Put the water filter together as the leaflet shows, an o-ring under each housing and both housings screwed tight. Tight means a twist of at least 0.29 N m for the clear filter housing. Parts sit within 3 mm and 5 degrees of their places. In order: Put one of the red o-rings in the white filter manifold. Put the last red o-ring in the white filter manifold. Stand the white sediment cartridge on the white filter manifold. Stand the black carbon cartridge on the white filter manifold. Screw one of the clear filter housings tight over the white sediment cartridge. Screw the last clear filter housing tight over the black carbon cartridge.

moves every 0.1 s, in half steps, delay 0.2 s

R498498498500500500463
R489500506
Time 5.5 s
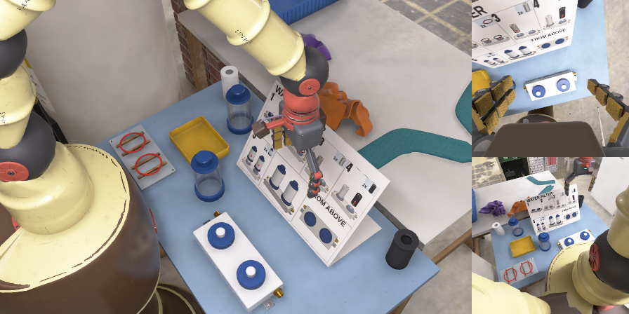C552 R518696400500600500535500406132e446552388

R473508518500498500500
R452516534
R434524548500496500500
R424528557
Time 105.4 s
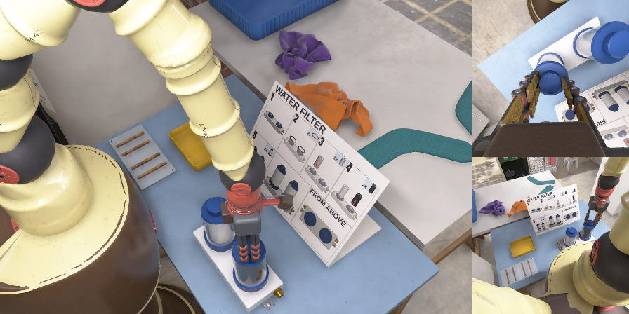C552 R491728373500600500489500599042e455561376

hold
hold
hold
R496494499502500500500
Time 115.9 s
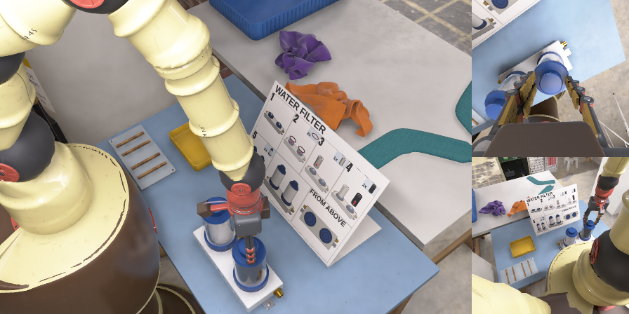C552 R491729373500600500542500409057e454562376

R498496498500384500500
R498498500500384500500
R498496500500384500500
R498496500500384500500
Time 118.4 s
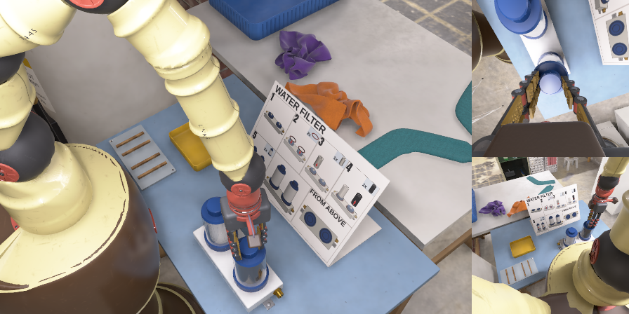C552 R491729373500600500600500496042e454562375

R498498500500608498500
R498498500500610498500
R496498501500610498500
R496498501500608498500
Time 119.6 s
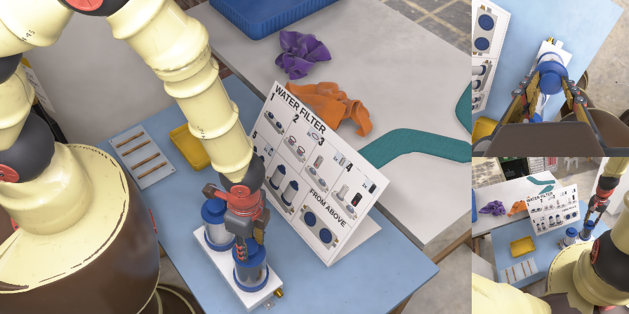C552 R491729373500600500438500422042e453562375

R496498503500608500500
R496498503500610500500
R496498503500610500500
R497498505500606500500
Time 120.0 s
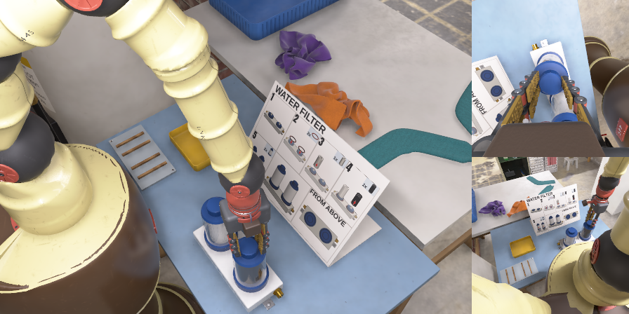C552 R491729373500600500400500496042e453562375

R499498504500588500500
R499498504500570500500
R498498502500564500500
R498498502500560500500
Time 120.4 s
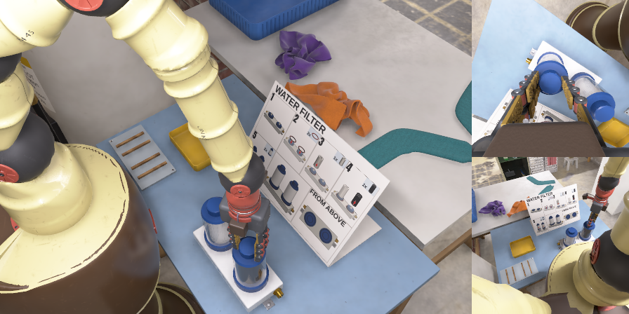C552 R491729373500600500411500546043e453562376

R498498500500540500500
R496498501500518500500
hold
hold
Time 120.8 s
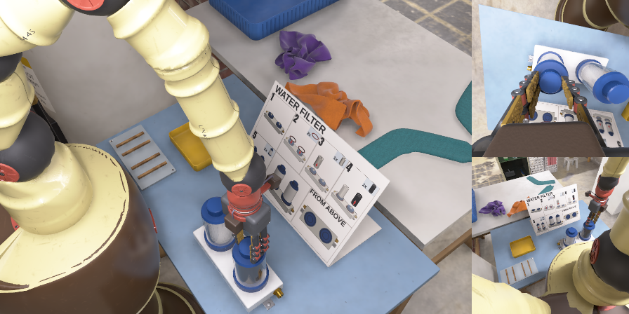C552 R491729373500600500427500568042e453562375

R496498501500504500517
hold
hold
hold
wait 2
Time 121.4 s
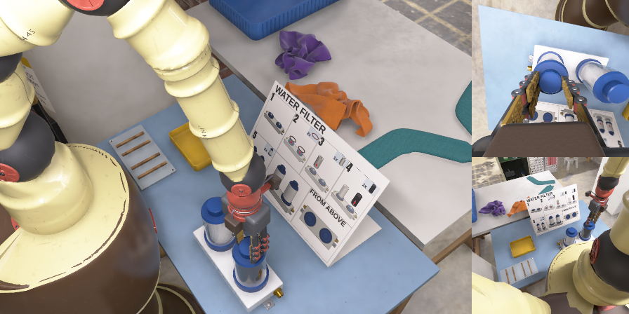C552 R491729373500600500427500569046e454562375

hold
hold
R498494500
R498478500
R498458500
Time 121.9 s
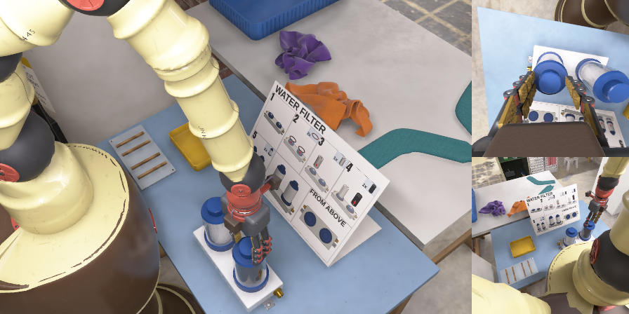C552 R491729373500600500428500570060e453562375

R498432500
R496418499
R498414500
R498422500
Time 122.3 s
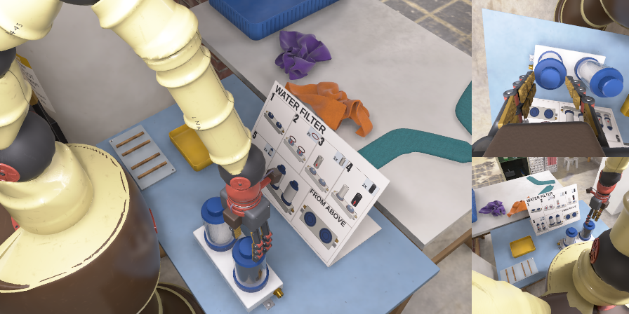C552 R491720373500600500428500570060e444555376

R498438500
R498456500
R500476500
hold
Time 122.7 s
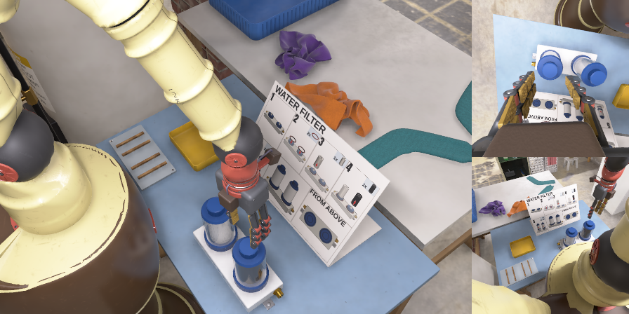C552 R490706373500600500428500570060e434548377

hold
hold
hold
R496496499
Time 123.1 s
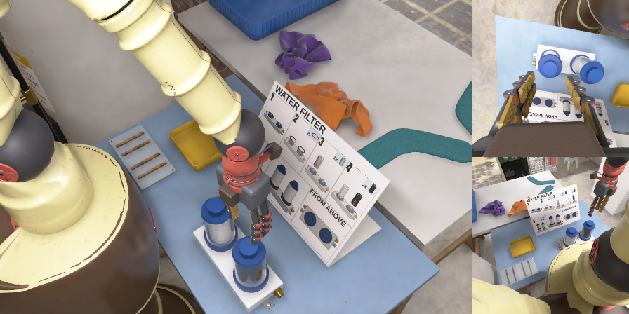C552 R491704373500600500428500569060e433548377

hold
R496496499
hold
hold
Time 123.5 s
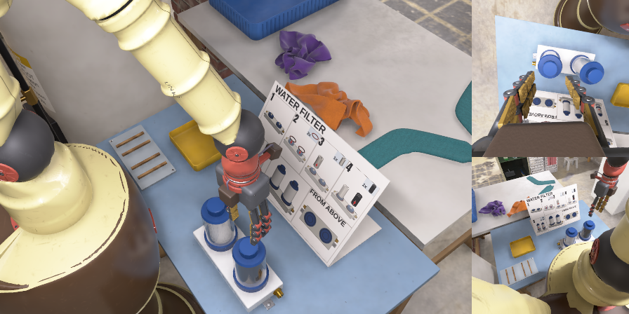C552 R490704373500600500428500569060e433547377

hold
hold
hold
hold
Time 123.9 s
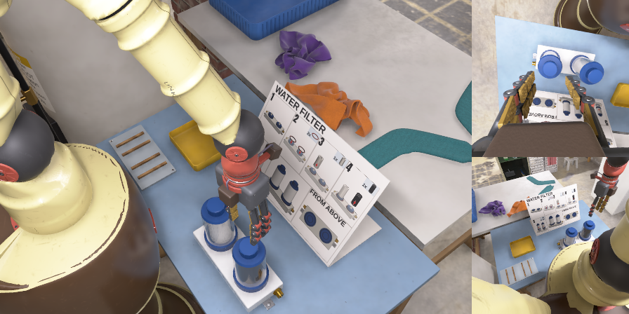C552 R491704373500600500428500569060e433547377

hold
hold
hold
hold
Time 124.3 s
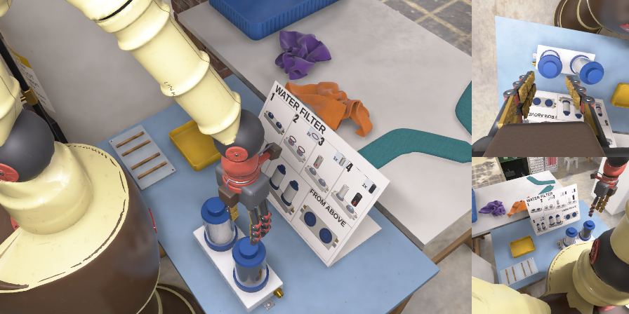C552 R490704373500600500428500569060e433547377

done
